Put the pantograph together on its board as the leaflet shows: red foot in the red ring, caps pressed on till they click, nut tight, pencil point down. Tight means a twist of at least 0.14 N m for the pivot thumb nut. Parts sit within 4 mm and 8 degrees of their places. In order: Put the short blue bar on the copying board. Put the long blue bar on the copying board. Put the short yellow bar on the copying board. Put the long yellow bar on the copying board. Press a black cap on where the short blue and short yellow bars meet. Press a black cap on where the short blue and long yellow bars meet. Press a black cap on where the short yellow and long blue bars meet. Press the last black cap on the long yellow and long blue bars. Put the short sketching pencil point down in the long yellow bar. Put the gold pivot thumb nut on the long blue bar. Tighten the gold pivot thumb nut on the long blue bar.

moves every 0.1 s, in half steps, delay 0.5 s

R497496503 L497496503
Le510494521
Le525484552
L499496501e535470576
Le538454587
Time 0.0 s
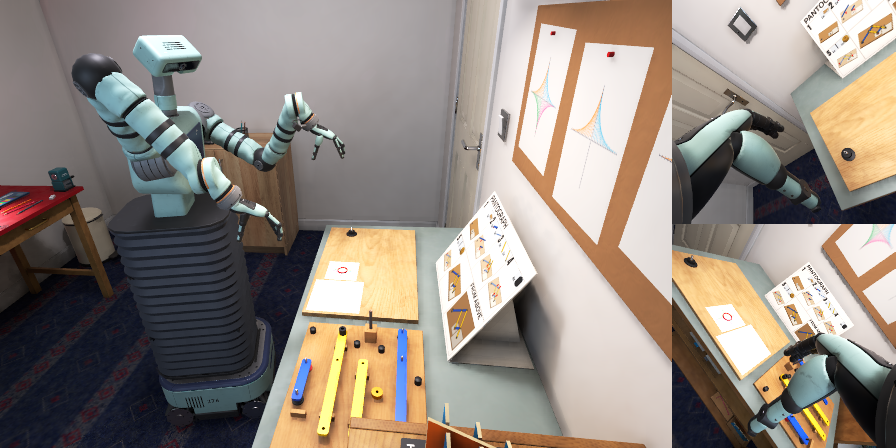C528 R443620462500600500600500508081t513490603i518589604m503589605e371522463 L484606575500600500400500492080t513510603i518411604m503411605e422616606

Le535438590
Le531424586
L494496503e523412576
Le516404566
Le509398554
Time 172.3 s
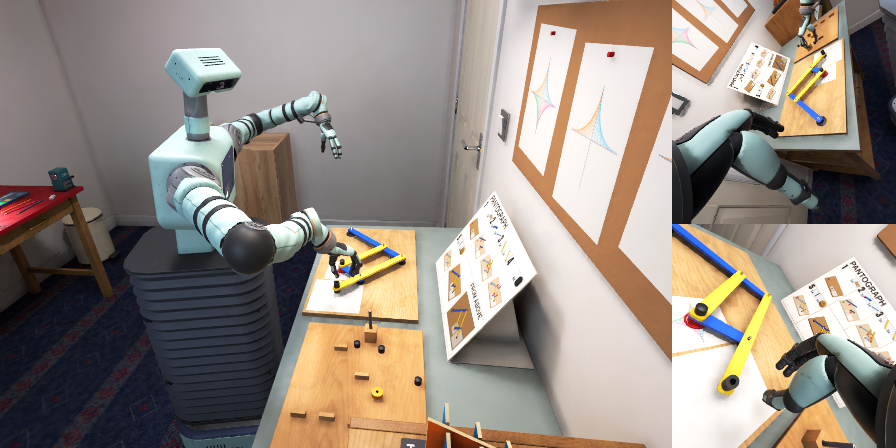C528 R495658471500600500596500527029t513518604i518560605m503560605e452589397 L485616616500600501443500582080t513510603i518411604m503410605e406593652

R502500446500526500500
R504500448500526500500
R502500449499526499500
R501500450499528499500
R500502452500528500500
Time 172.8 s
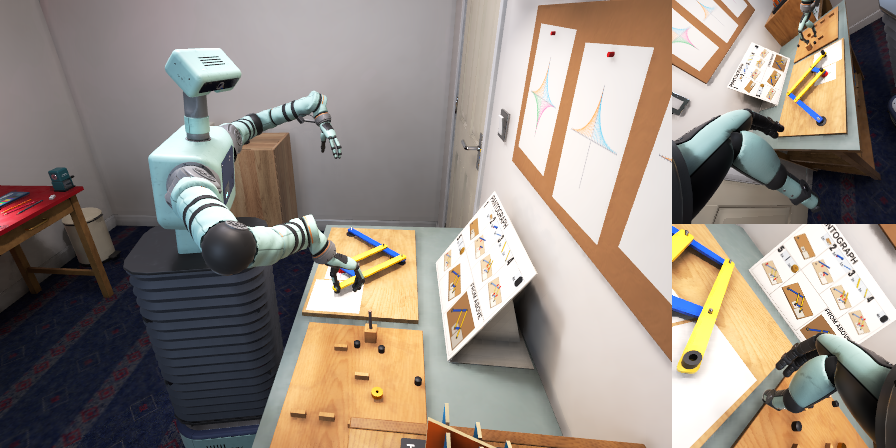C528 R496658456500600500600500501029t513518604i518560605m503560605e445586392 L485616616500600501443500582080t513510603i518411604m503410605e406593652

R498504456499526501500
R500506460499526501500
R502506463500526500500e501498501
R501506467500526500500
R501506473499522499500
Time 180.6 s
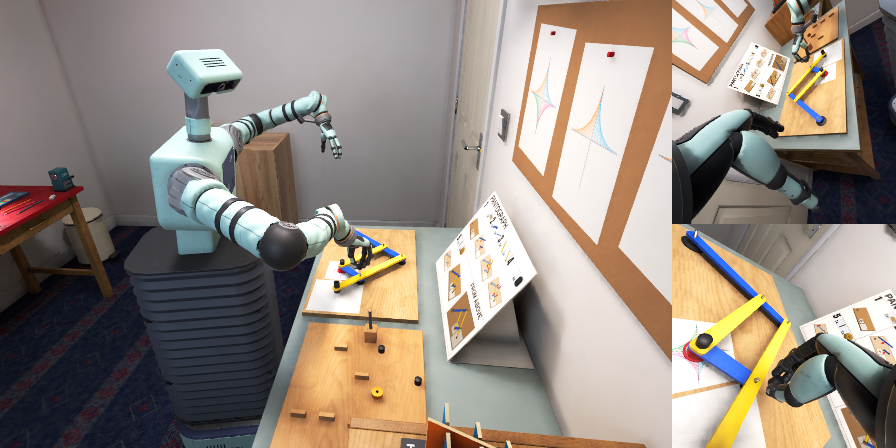C528 R506663490499600499586501551008t513526604i518547606m503547605e465596409 L485616616500600501443500582080t513510603i518411604m503410605e406594652

hold
R499500499
R499502499
R499504499
R497506497
R497506497
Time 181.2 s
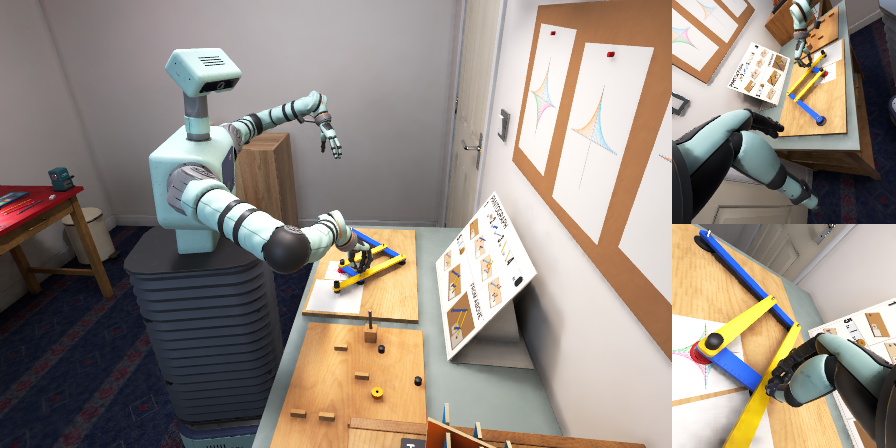C528 R507667493500600500584500554008t513526604i518547606m503547605e467600412 L485616616500600501443500582080t513510603i518411604m503410605e406593652

R497504497
R497504497
R497504497
hold
hold
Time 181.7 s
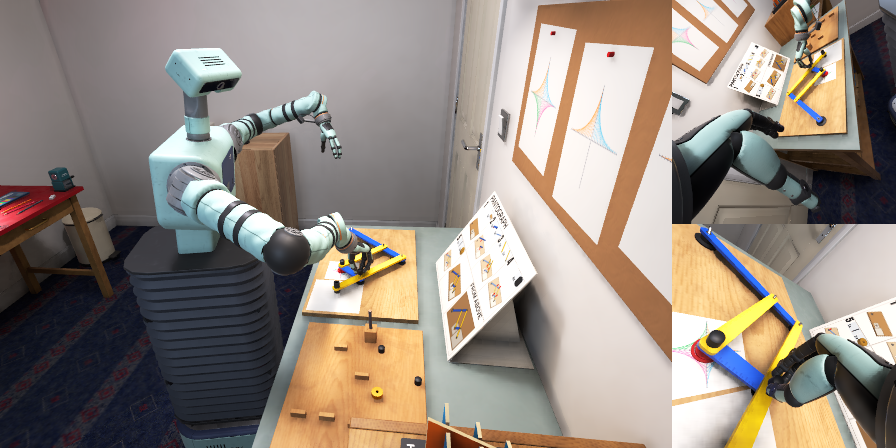C528 R507669493500600500584500554008t513526604i518547606m503547605e467601412 L485616616500600501443500582080t513510603i518411604m503410605e406593652

R499498499t501513496i499490497m501496499
Rt502524490i499483492m501493497
R499500499t504534482i498476487m501488494
R499502499t505534482
R499502496t504531485i500478489m501489495
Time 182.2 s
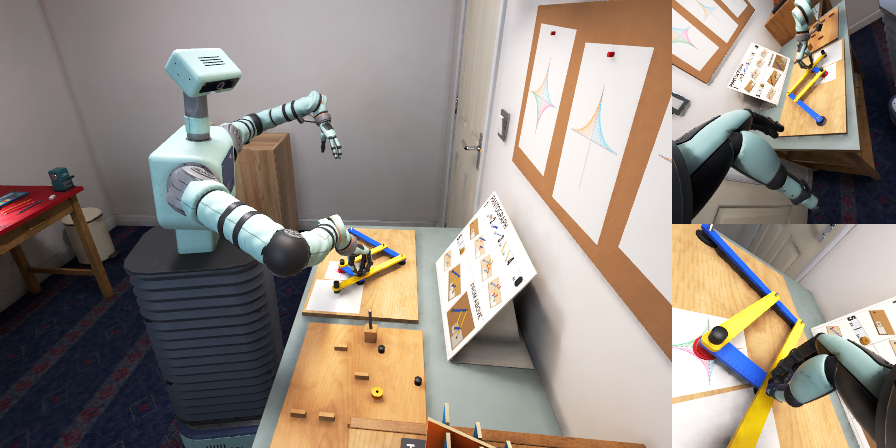C528 R506670493500600500584500554008t513526604i518547605m503548605e466602412 L485616616500600501443500582080t513510603i518411604m503410605e406593652

R499504496t504533482i498477487m502488494
R499506499
R499506499i497478488m501487493
Ri497479488m500485492
hold
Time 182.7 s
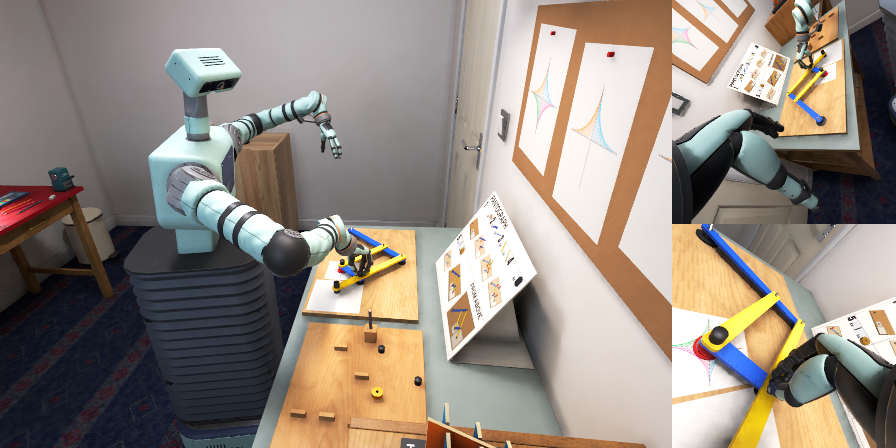C528 R506671493500600500584500554006t513528604i518546605m502547605e466602412 L485616616500600501443500582080t513510603i518411604m503410605e406593652

hold
R499500496t505525489i498484492m501490495
R500498494t501509498i499494498m501497499
R501498496t500499500i500501500m501501500
R500496497m500502500
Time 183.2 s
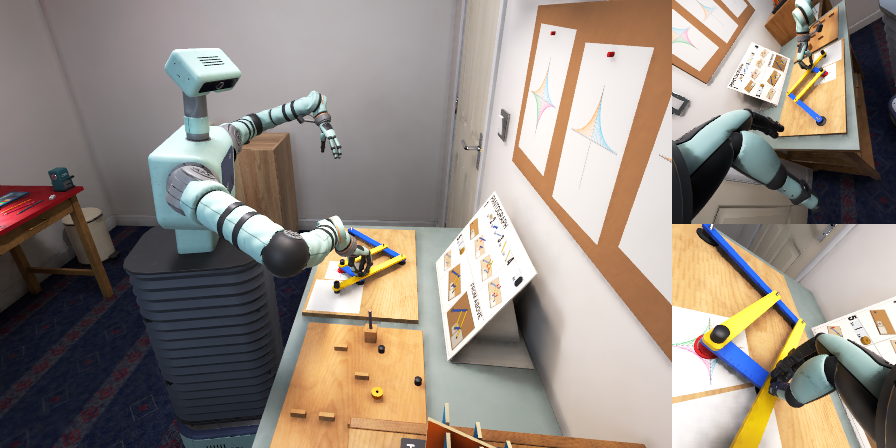C528 R506671493500600500584500554005t511529603i518545605m503548605e466603412 L485616616500600501443500582080t513510603i518411604m503410605e406593652

R500490497t499499499i500501499m500502499
R500484497t499499499i500501499m500502499
R500480497t500496500i500507500m500506500
R499478499t501494500i500510500m501507500
R497484500t501496501
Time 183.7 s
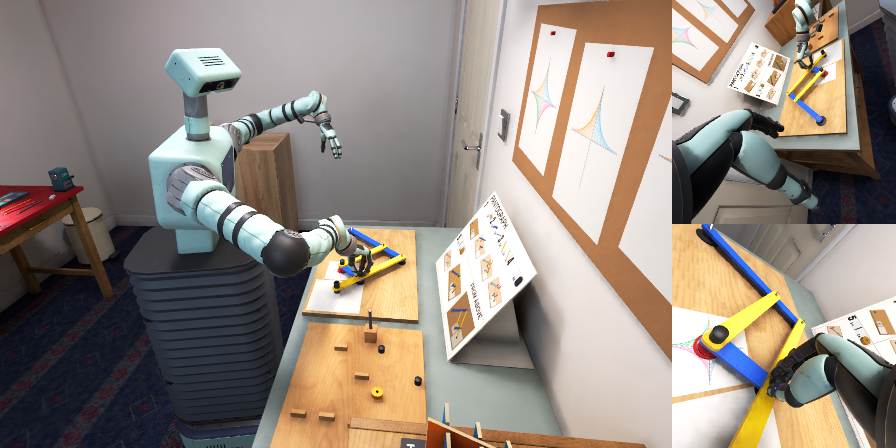C528 R506671493500600500584500554009t512526604i518547605m503549606e466603412 L485616617500600501443500582080t513510603i518411604m503410605e406593652

Rt501499500i499503500m501502500
Rt501501500
Rt501501500
R499498499501500501500
R499498496510500507500
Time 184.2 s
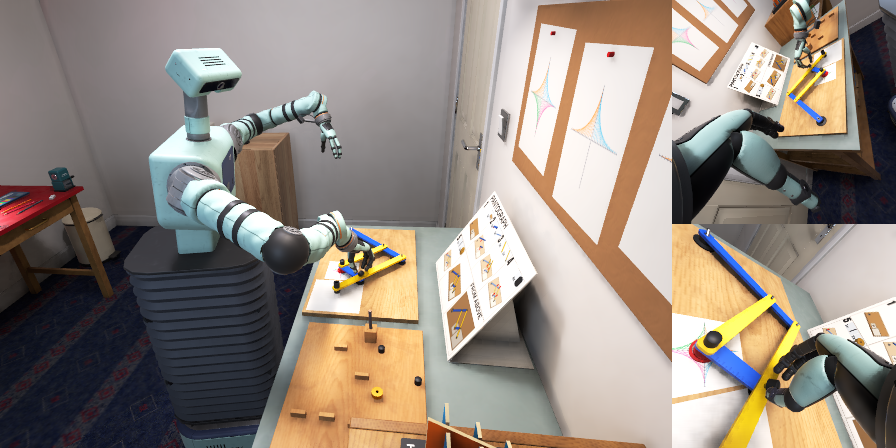C528 R507667492500600500584500554023t512521604i518556605m503557605e466600411 L485616616500600501443500582080t513510603i518411604m503410605e406593652

R500500492519500515500
R500500489523500517500
R501500490523500517500
R503502491523500517500
R504502493523500517500
R503502491523500517500
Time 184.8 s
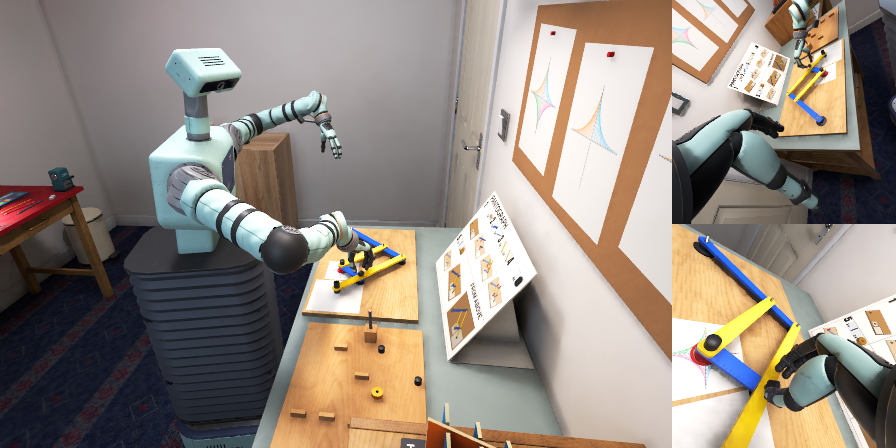C528 R507667492496600505584501554022t513522604i518556605m504557605e466600410 L485616616500600501443500582080t513510603i518411604m503410605e406593652

R503500491523500517500
R504500493523500517500
R504500493521500515500e499506501
R500504497513500510500
R494506503
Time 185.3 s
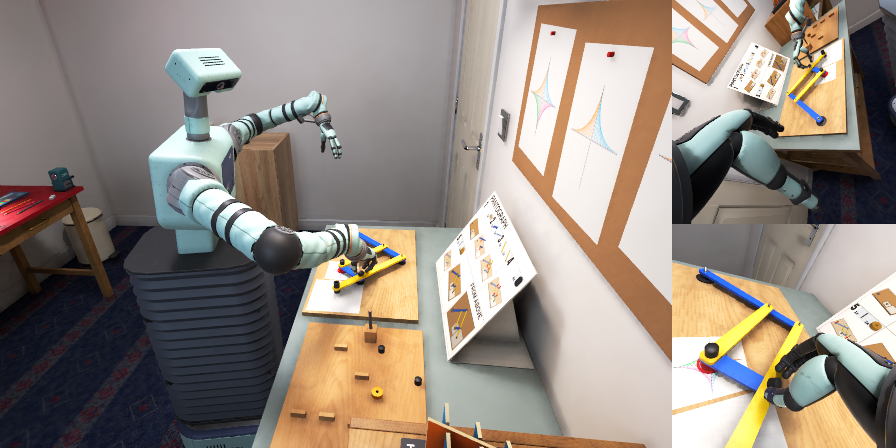C528 R507668491478594528584503555022t513522604i518556605m504557605e463597407 L485616616500600501443500582080t513510603i518411604m503410605e406593652

R494504503
hold
hold
R497500500
R499502501
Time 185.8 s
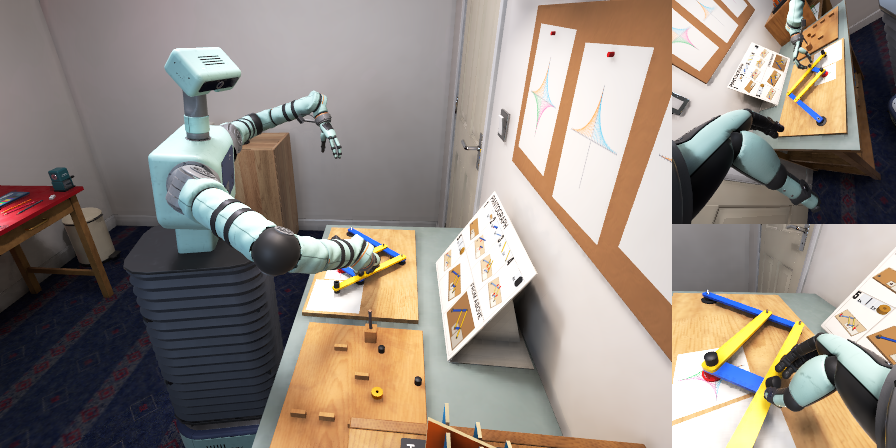C528 R508669490468586541583505555022t513522604i518556605m504557605e462597406 L485616616500600501443500582080t513510603i518411604m503410605e406593652

hold
hold
hold
Rt500504500i500496500m500495500
hold
Rm500495500
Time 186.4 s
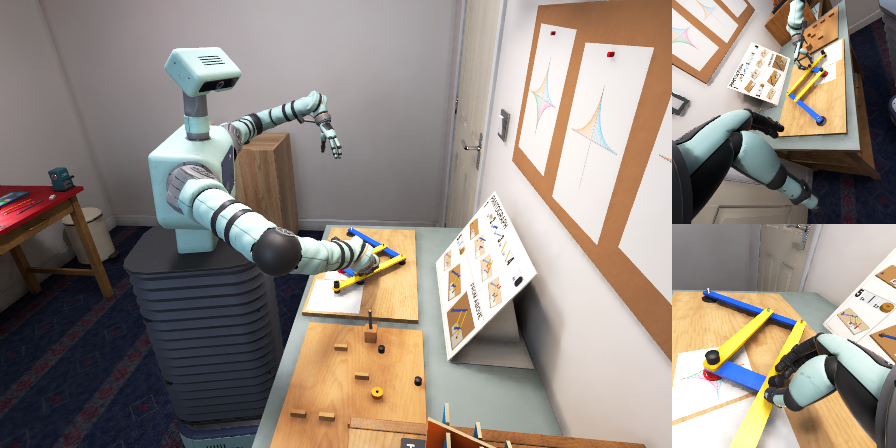C528 R508670491468586541583505555022t513522604i518556605m504557605e463598407 L485616616500600501443500582080t513510603i518411604m503410605e406593652

Rt500503500i500496500m500495500
Rt500503500m500495500
Rt500503500i500496500m500495500
Rt499500500i500501500m500499500
Rt500504499i500498499m500499499
Rt500507498i500497499
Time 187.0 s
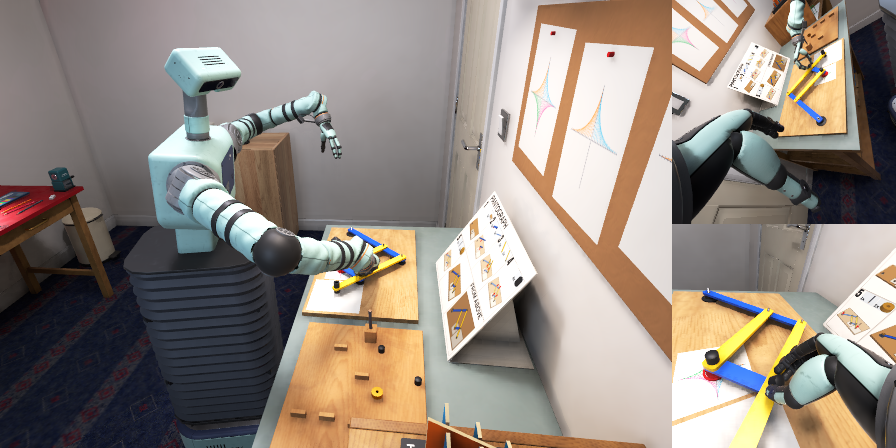C528 R508670491468586541583505555015t513525604i517553605m504552605e463598407 L485616616500600501443500582080t513510603i518411604m503410605e406593652

Rm500498499
Ri500496499m500497499
R499494499t500505499
R499490499
R499488499496500496500
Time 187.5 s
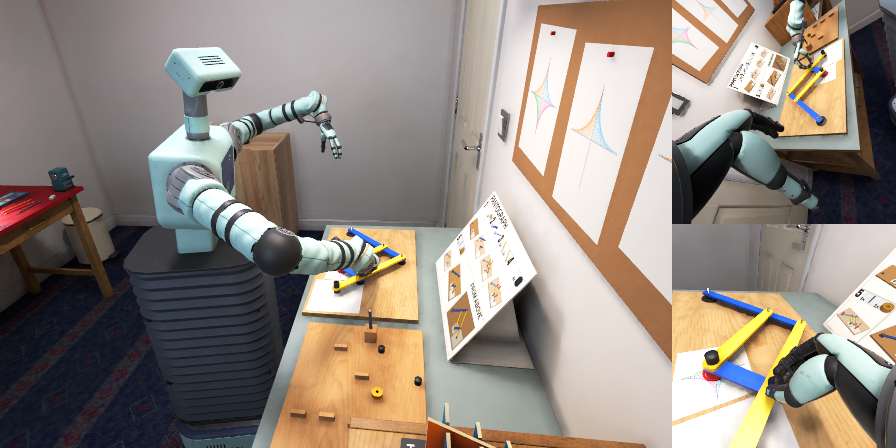C528 R508670491468586541583505555011t513526604i518550605m503549605e463598407 L485616616500600501443500582080t513510603i518411604m503410605e406593652

R496490501486500489500
R494494503480500486500
R494494506479500485500
R493494507479500482500t500507498
R493496504479500482500
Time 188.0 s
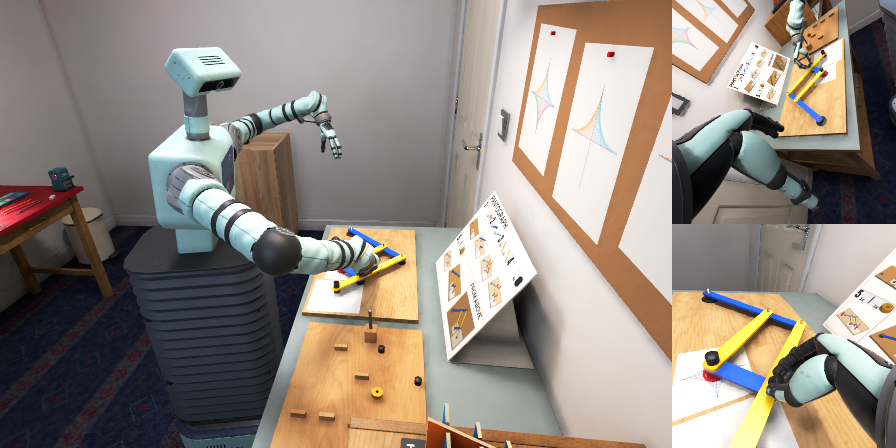C528 R508669491468586541583505555010t513527604i518549605m503549605e463598407 L485616616500600501443500582080t513510603i518411604m503410605e406593652

R494496503480500483500
R494496506480500483500
R494496506477500483500
R494496506477500483500
R493496504480500483500
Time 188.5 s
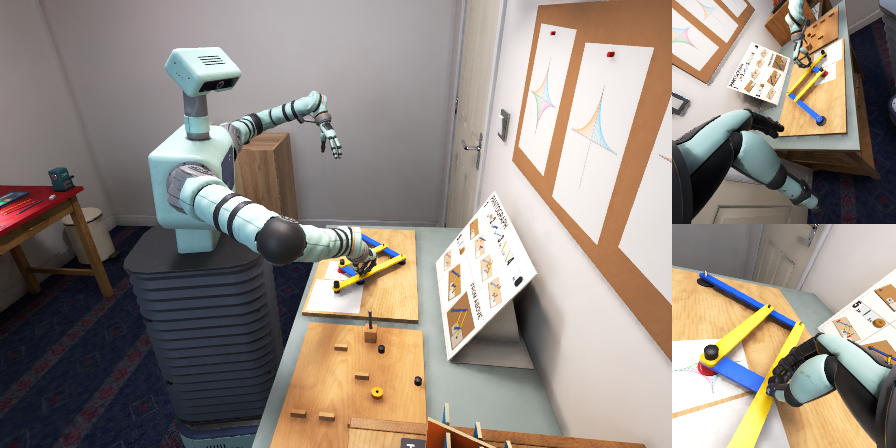C528 R507668491480595525584503555010t513527604i518549605m503549605e465594408 L485616616500600501443500582080t513510603i518411604m503410605e406593652

R493496504480500483500
R494496503483500486500
Rt501505498
hold
hold
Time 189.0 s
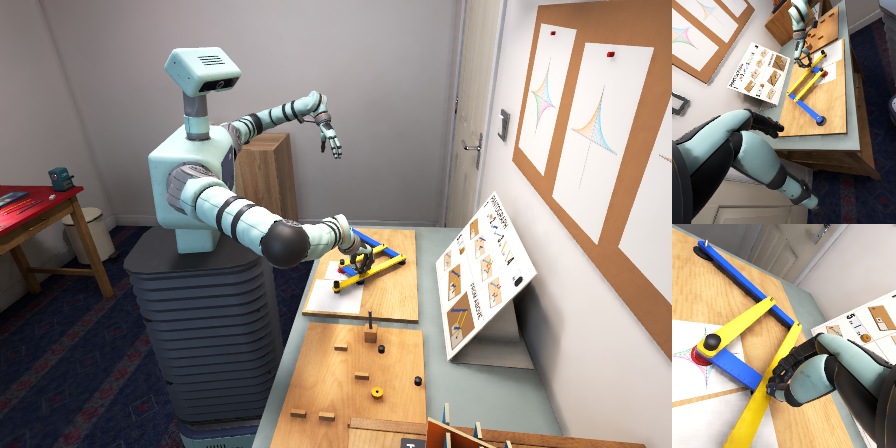C528 R507668492496600505584501554009t513527604i518549605m503549605e467597411 L485616616500600501443500582080t513510603i518411604m503410605e406593652

hold
R497500497
R497502497
R497504497
R499504499
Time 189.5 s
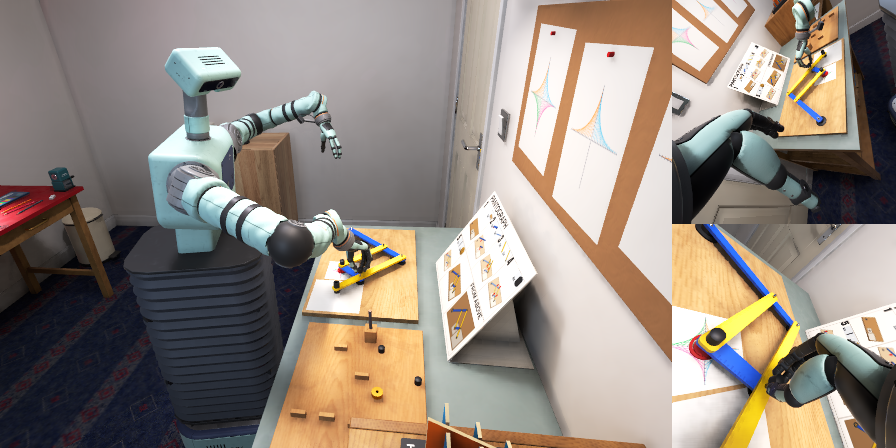C528 R506668493506600494584499554009t513527604i518549605m503549605e468598414 L485616616500600501443500582080t513510603i518411604m503410605e406593652

R499504499
R500504500
R499504499
R500502497
hold
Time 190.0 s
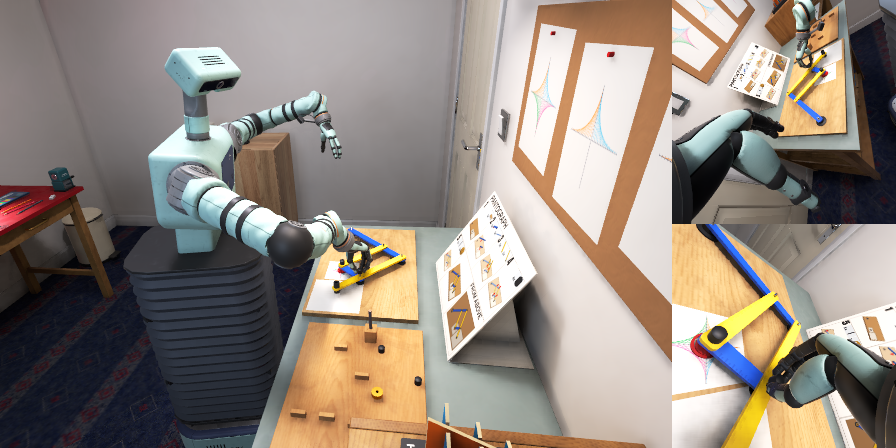C528 R506669492505600494584499554009t514527604i518549605m503549605e468599414 L485616616500600501443500582080t513510603i518411604m503410605e406593652

hold
Rt499505499m500497498
hold
Rt499504499i500498499m500498499
Rt500501500i500499500m500499500
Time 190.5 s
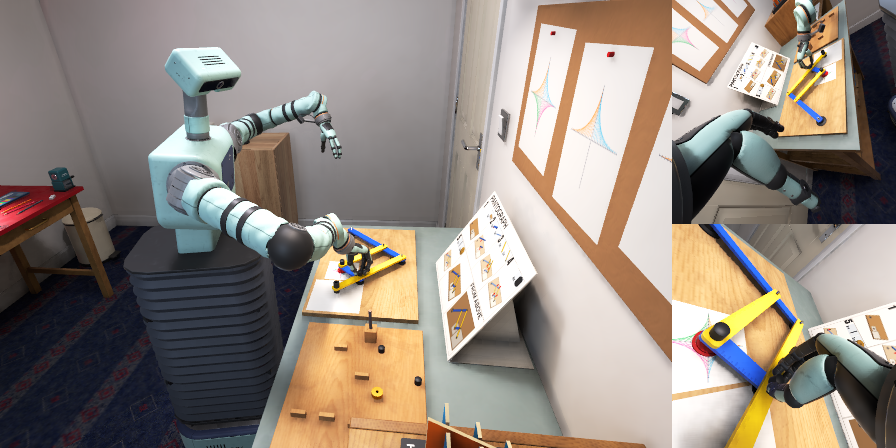C528 R507671492505600494584499554009t514527604i518549605m503549605e468600414 L485616616500600501443500582080t513510603i518411604m503410605e406593652

Rt501500500i500501500m500501501
Rt500499500i500502500m500502500
Rt500498500i500502500m500503500
Rt500498500i500503500m500503500
Rt500496500i500504500m500504500
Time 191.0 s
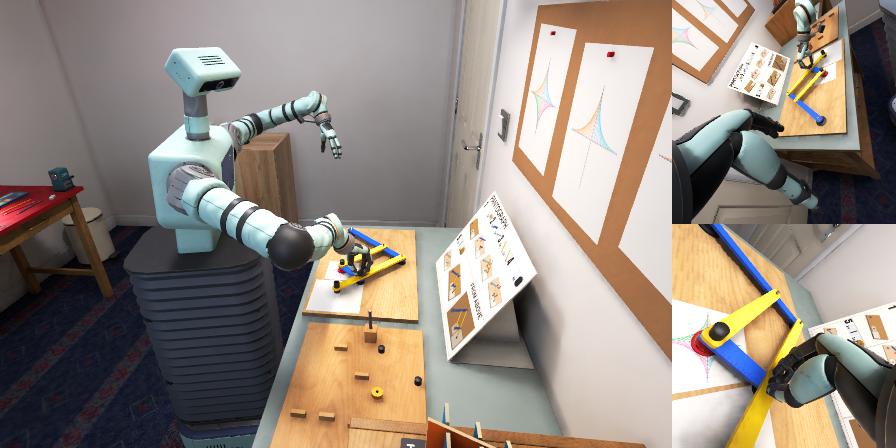C528 R507671492505600494584499554009t513527604i518549605m503548605e468600414 L485616616500600501443500582080t513510603i518411604m503410605e406593652

Ri500505500m500506500
hold
Rt499499500i500503500
hold
hold
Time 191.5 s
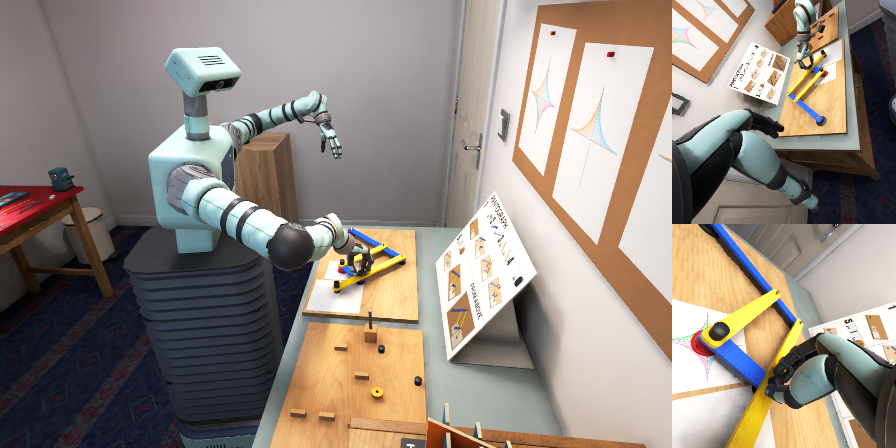C528 R507671492505600494584499554014t514525604i518552605m503552605e468600414 L485616616500600501443500582080t513510603i518411604m503410605e406593652

hold
R497490497503500503500
R497482497506500506500
R499478499510500507500
R499480499510500507500
R497488497
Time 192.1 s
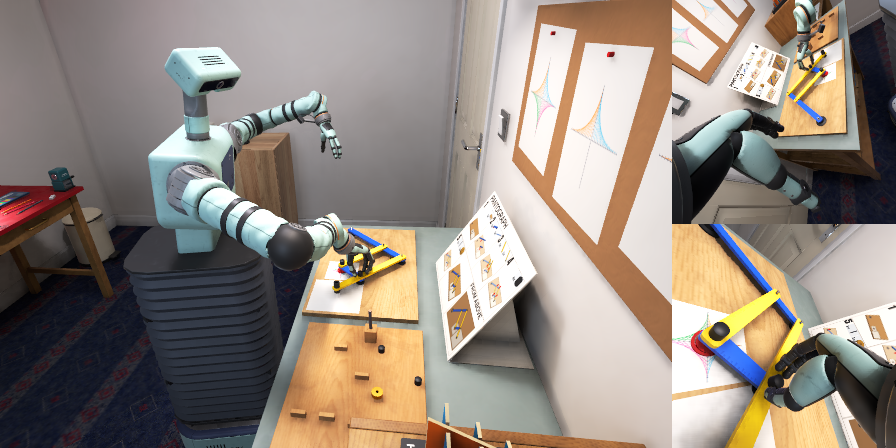C528 R507671492505600494584499554023t513522604i518557605m503557605e468600414 L485616616500600501443500582080t513510603i518411604m503410605e406593652

hold
hold
hold
hold
hold
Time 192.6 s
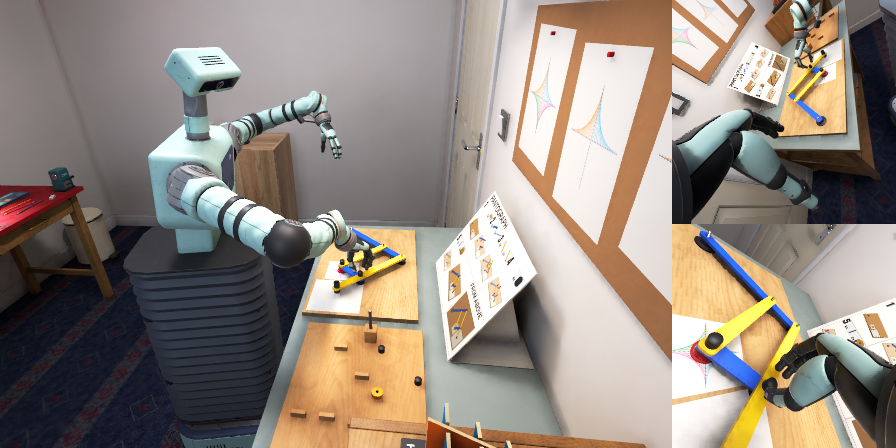C528 R506667492500600500584500554023t513522604i518557605m503557605e467597412 L485616616500600501443500582080t513510603i518411604m503410605e406593652

R497498497
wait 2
Rt500502500i500499500m501497500
Rt500505500i500497500m501495500
Rm500495500
Ri500496501m500495500
Rt500503501m500495500
Rt500503500i500495500m500495500
Rt500504500i500493500m500495500
Rt500505500i500493500m500494500
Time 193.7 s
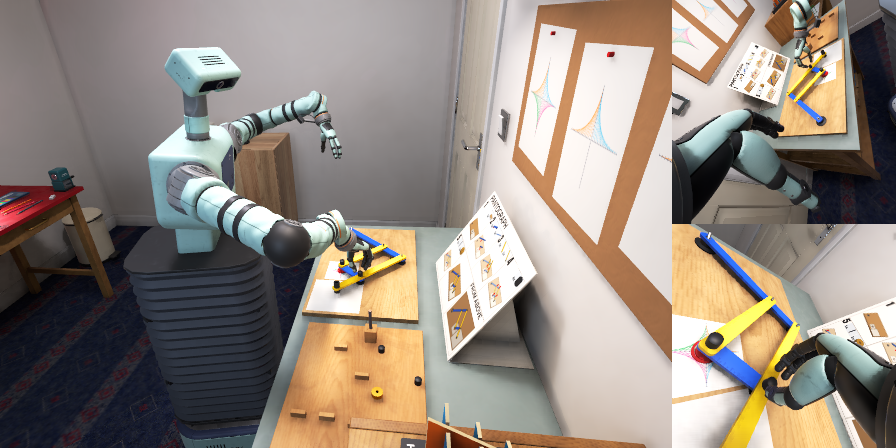C528 R506667492500600500584500554018t513524604i518556605m504554605e467597412 L485616616500600501443500582080t513510603i518411604m503410605e406593652

Ri500493500m500494500
Rt500505500i500494499
Rt500505500
Rt500505499i499495499m500498499
Rt502516493i498488495m500495497
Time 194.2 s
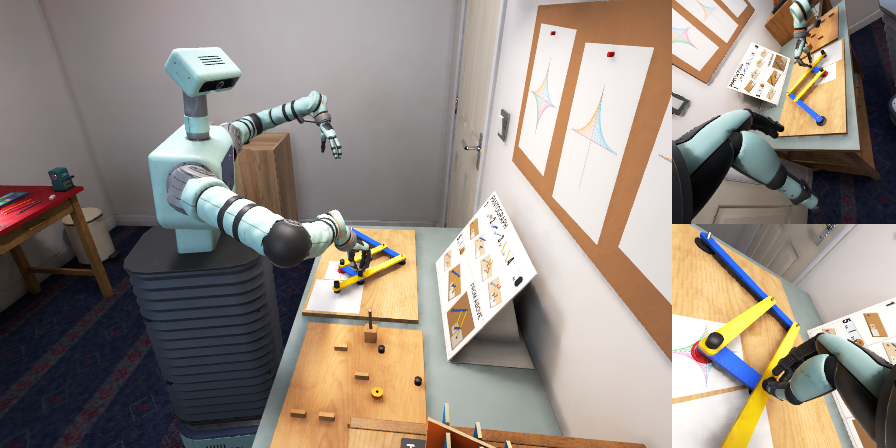C528 R506667492500600500584500554006t513529604i518549606m503546606e467597412 L485616616500600501443500582080t513510603i518411604m503410605e406593652

Rt503525487i498482492m501492495
Rt506534478i497475486m501489493
R499498499i498475485
R500500497
R499504496t505524486i498483490m500492495
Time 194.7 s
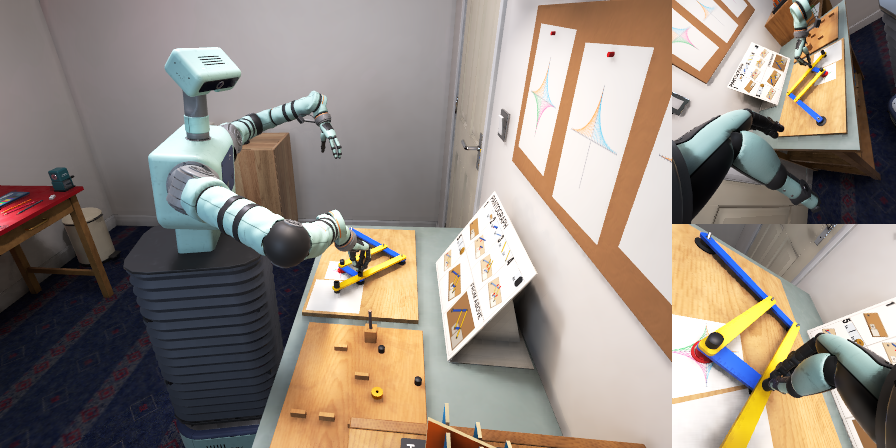C528 R506667492500600500584500554000t512536604i517542605m503541605e467597412 L485616616500600501443500582080t513510603i518411604m503410605e406593652

R497506497t507529481i497481488m501490494
R499506499
R499506499
R499508499t507528482e506500506
R499512499t506526484i497483490m502491495
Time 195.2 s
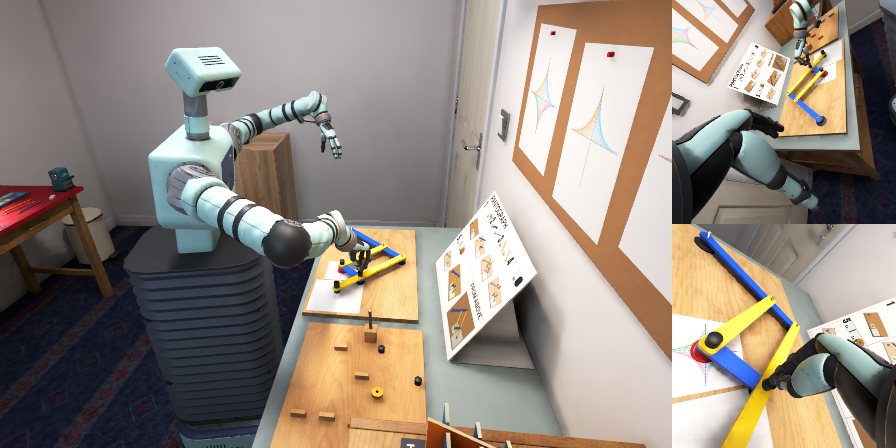C528 R506667492500600500584500554000t511540602i518537604m504540604e467597412 L485616616500600501443500582080t513510603i518411604m503410605e406593652

R499512499t506525484
Rt506524485i498484490m502492495
R497512497t503510496i499495497m501497498
Rt506524486i498485491m502492495
Rt507529481i497481488m502490494
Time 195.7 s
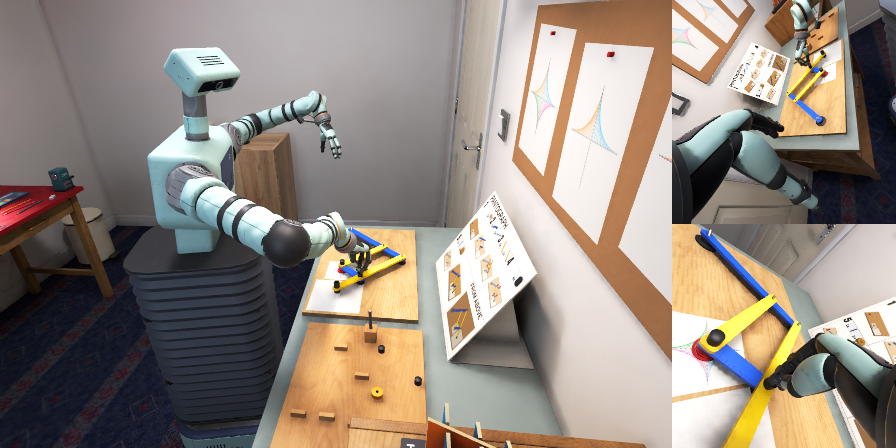C528 R506668492501600500584499554000t511541602i518537604m503539604e467597412 L485616616500600501443500582080t513510603i518411604m503410605e406593652

hold
R499504499t505518489i498489494m501496497
R497496500t502497499i500507501m500509501
R497492500t501481502i501516502m500514501
R497492500t501479503i500518502m500511501
Ri500515501m500511501
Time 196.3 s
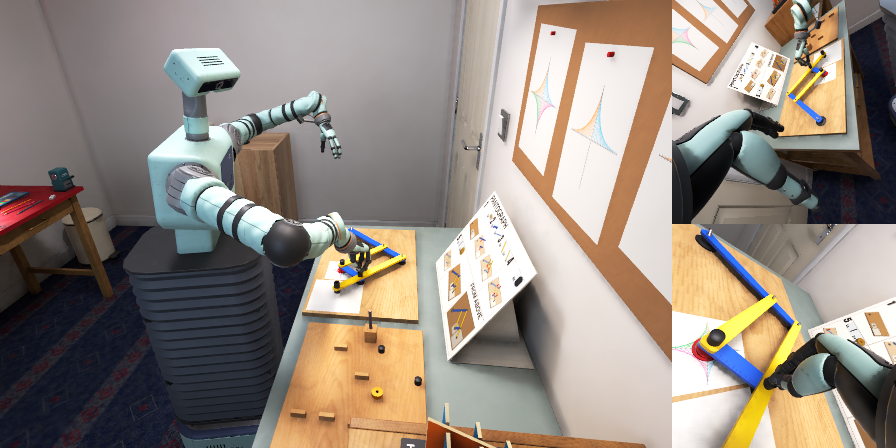C528 R506668492501600500584499554000t511541602i518537604m503540604e467597412 L485616616500600501443500582080t513510603i518411604m503410605e406593652

R496498499i499508500
R497504497
R499510499
R499514499
R496514499
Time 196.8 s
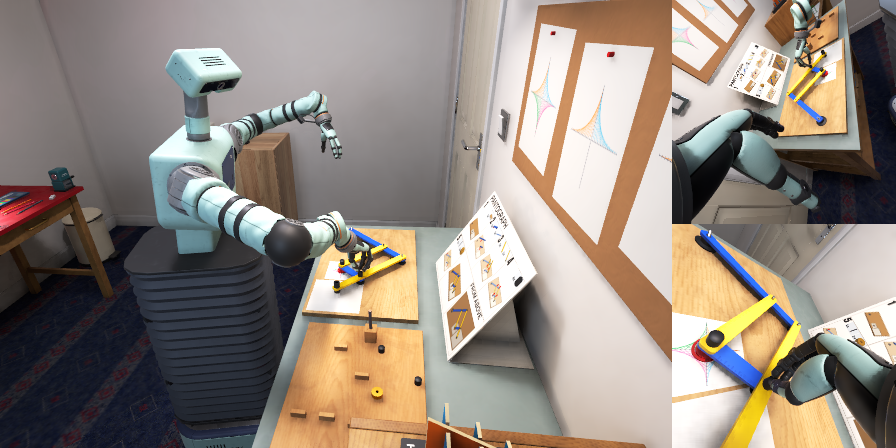C528 R506667492500600500584500554009t512529603i518550605m504551605e468596412 L485616616500600501443500582080t513510603i518411604m503410605e406593652

hold
R497500500
hold
hold
R500496500t500503500i500497500m500497500
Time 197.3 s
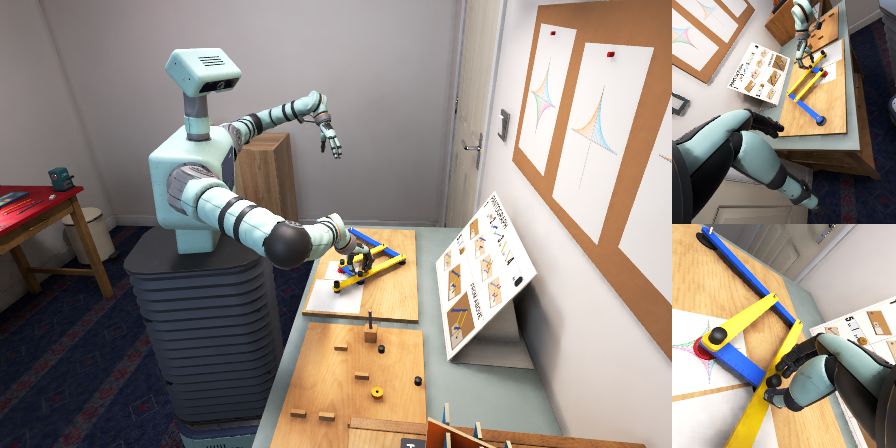C528 R506670492500600500584500554025t512520604i518558605m504558605e467598412 L485616616500600501443500582080t513510603i518411604m503410605e406593652

R503496500t500505500i500495500m500495500
Rt500505500i500495500m500495500
Rt500505500i500495500m500495500
Rt500504500i500495500m500495500
Rt500504500i500495500m500495500
Rt500499500m500500499
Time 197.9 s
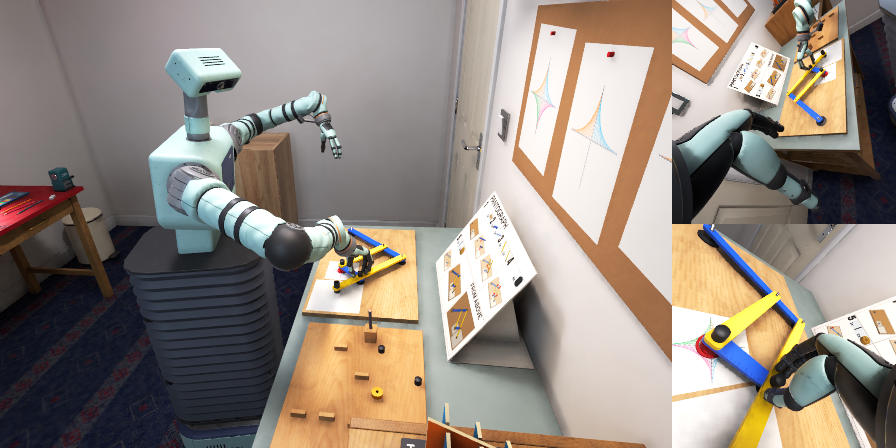C528 R506671492500600500584500554020t513523604i518556605m504555605e467599412 L485616616500600501443500582080t513510603i518411604m503410605e406593652

Rt500504499i500498499m500499499
R499498499t501509497i500496498m500498498
Rt501507498i500498499m500498500
Ri500497499m500497499
Rt500505499
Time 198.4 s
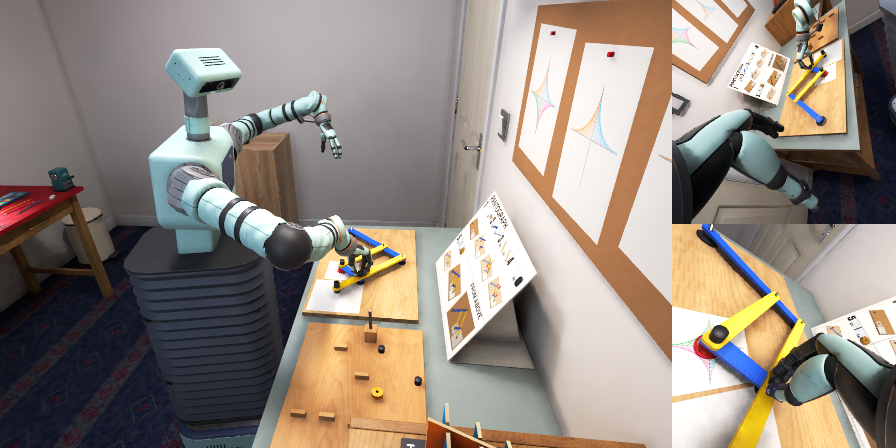C528 R506671492500600500584500554011t513526605i518550606m504550606e468599412 L485616616500600501443500582080t513510603i518411604m503410605e406593652

hold
hold
R499494499
R499490499
hold
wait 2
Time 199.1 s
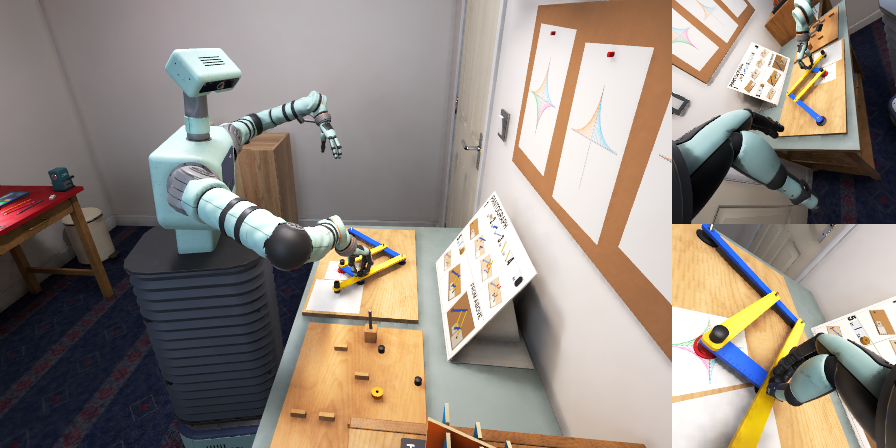C528 R506671492500600500584500554010t513527604i518550605m504550605e468599412 L485616616500600501443500582080t513510603i518411604m503410605e406593652

R499500499
R497504500
hold
R499498499
hold
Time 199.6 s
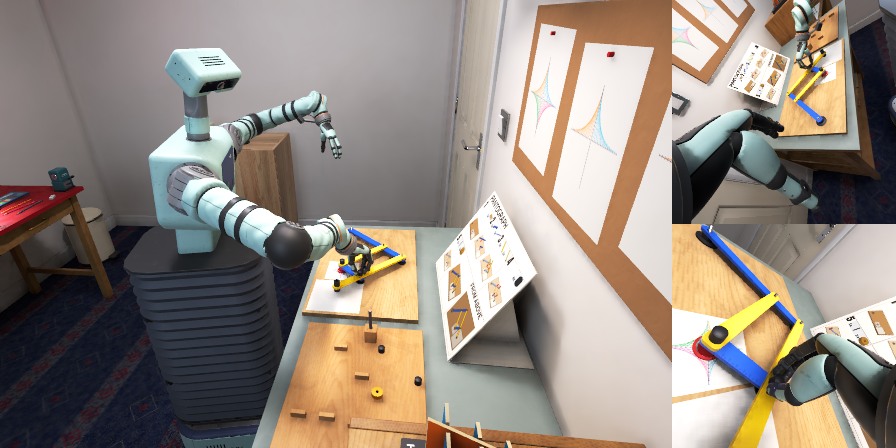C528 R506670492500600500584500554010t513527605i518550605m504550605e468598412 L485616616500600501443500582080t513510603i518411604m503410605e406593652

hold
Rt500503500i500498500m500499500
Rt500501500i500499500m500499500
Rt500499500i500501500m500501500
Rt500498500i500502500m500502500
Rt500498500i500503500m500503500
Rt500497500i500503500m500503500
Rt500493500i500508500m500508500
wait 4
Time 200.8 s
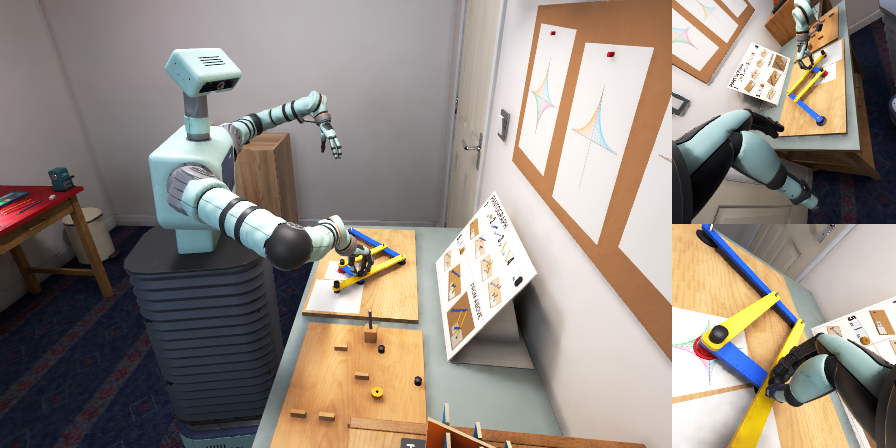C528 R506671493500600500584500554014t513525605i518552606m503552605e468599413 L485616616500600501443500582080t513510603i518411604m503410605e406593652

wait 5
R499480499
R500462497
R501460496499502501500
R504464493499504501500
R510466482500506500500
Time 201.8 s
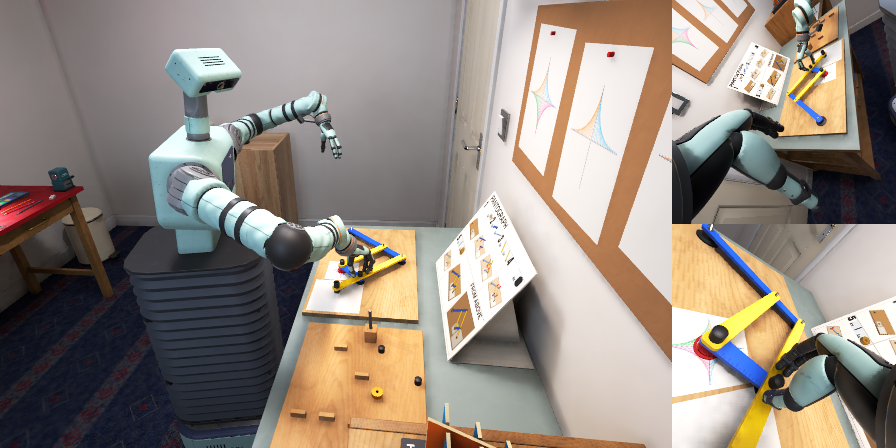C528 R506671493500600500584500554029t512518605i518560606m503560605e468599413 L485616616500600501443500582080t513510603i518411604m503410605e406593652

R517464466500508500500
R523466442500510500500
R529470425500510500500
R530476415500510500500
R530480409500510500500e463466466
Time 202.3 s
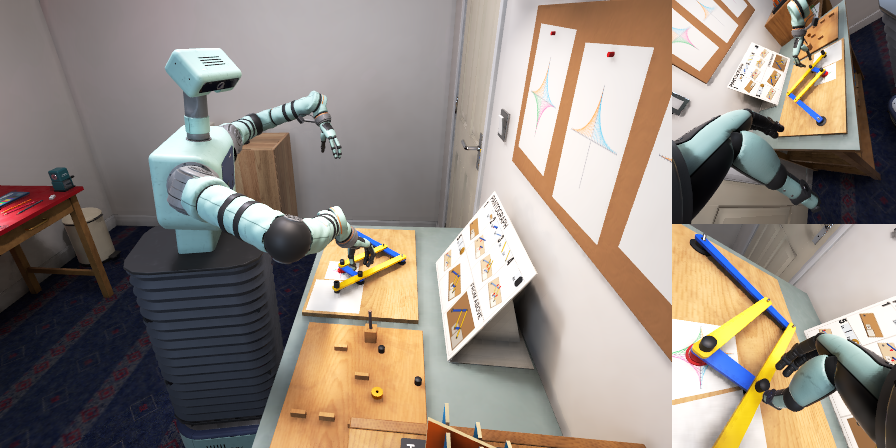C528 R507663492500600499585501553029t512518605i518560606m503560605e468594412 L485616616500600501443500582080t513510603i518411604m503410605e406593652

R526482408500510500500
R520486411500510500500
R513490415500510500500
R508494418500510500500
R502496421500508500500
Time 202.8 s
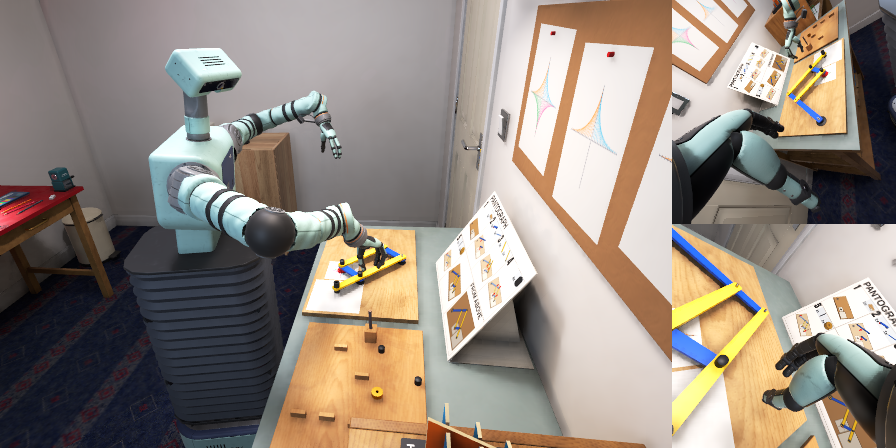C528 R514655475500600500589500545029t512518605i518560606m503560605e460585403 L485616616500600501443500582080t513510603i518411604m503410605e406593652

R501496422499508499500
R504498425499510499500
R504502425500510500500
R495512428500506500500
R487524436500504500500
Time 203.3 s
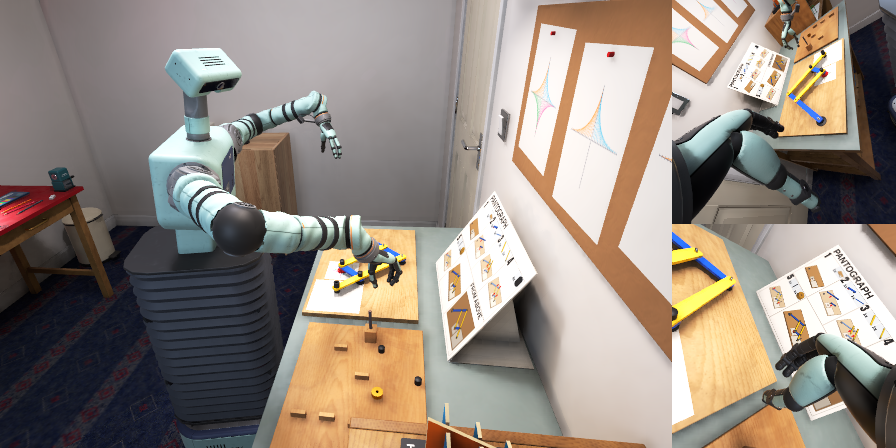C528 R520653451500600500593500536029t512518605i518560606m503560605e449579395 L485616616500600501443500582080t513510603i518411604m503410605e406593652

R478542451
R476554465
R481550482
R490544493
R493540501e517520505
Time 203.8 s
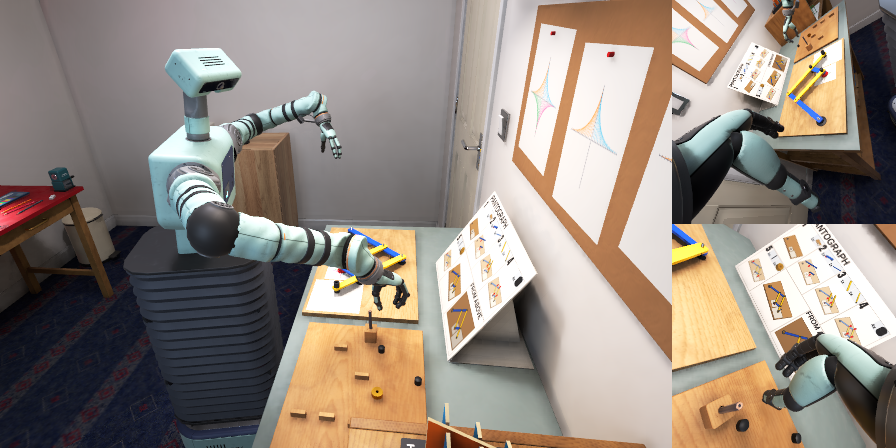C528 R520654430500600500596500529029t512518605i518560606m503560605e441576391 L485616616500600501443500582080t513510603i518411604m503410605e406593652

R494538506
R496522504
hold
hold
hold
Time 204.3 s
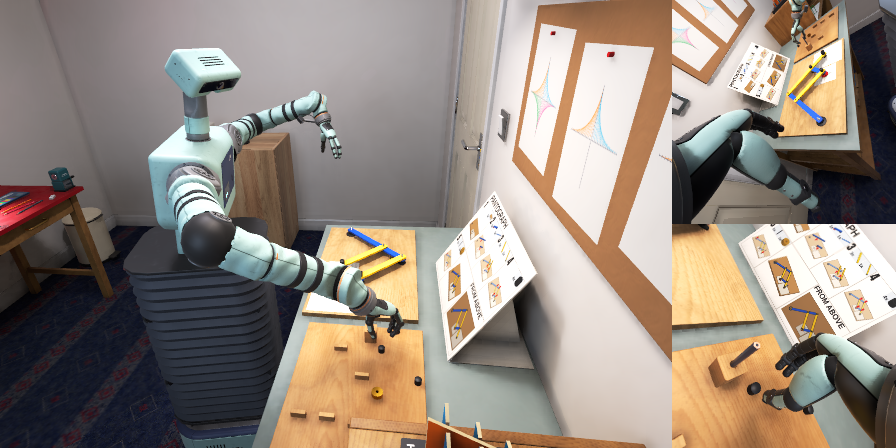C528 R516667422500600500596500528029t512518605i518560606m503560605e439581389 L485616616500600501443500582080t513510603i518411604m503410605e406593652

hold
hold
R500496500
R500496503
R499496501
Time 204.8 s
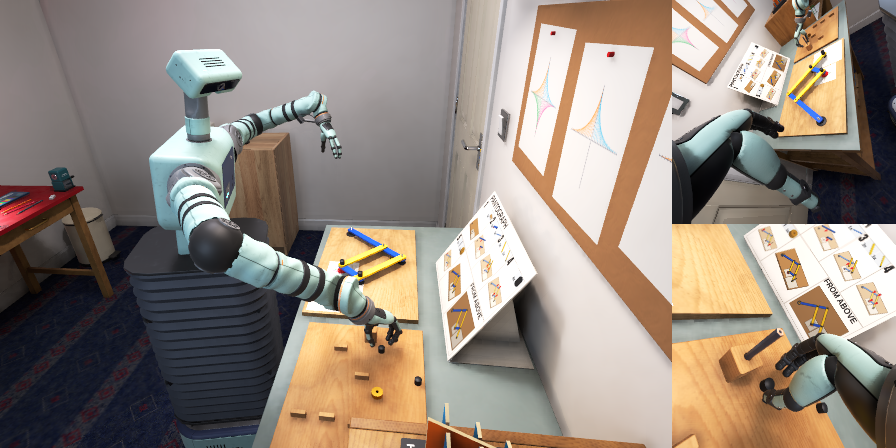C528 R515673423500600500596500528029t512518605i518560606m503560605e441583390 L485616616500600501443500582080t513510603i518411604m503410605e406594652

hold
hold
hold
R499510499
R499520499
R497518500
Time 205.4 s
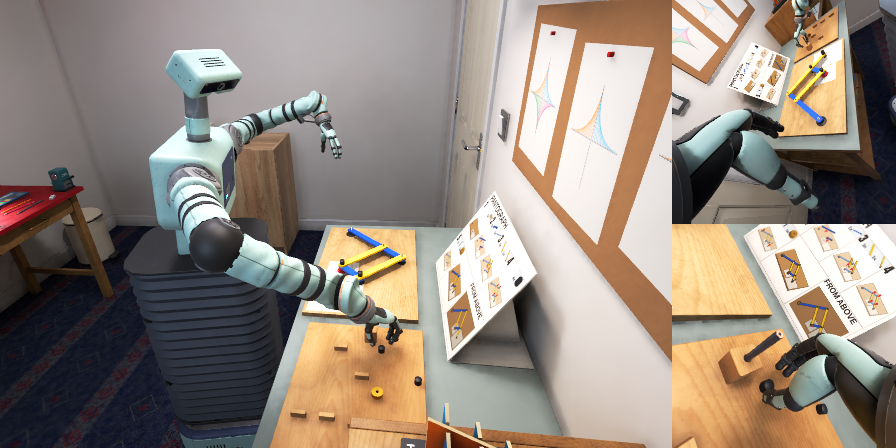C528 R516673423500600500596500528029t512518605i518560606m503560605e441583390 L485616616500600501443500582080t513510603i518411604m503410605e406594652

R497514500
R497510500
R499504501
hold
R497498500
